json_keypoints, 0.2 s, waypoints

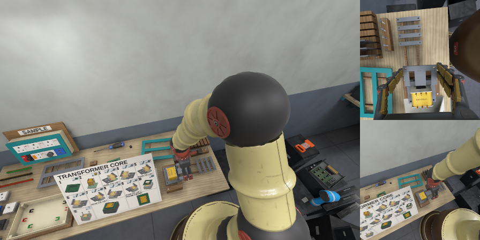R 377 65 868, 0 -12 -99, -100 1 0, 95. Base. Camera 52 175 1665, 64 -15 -75, -22 -97 0
{"arm": {"points": [376.5, 80.1, 986.8, 434.4, 64.9, 867.9, 319.0, 66.0, 867.5]}, "base": [0.0, 0.0, 0.000]}

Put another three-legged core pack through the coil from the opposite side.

{"arm": {"points": [376.7, 82.9, 984.2, 432.3, 68.4, 865.2, 321.6, 65.3, 865.4]}, "base": [0.1, -0.1, 0.000]}
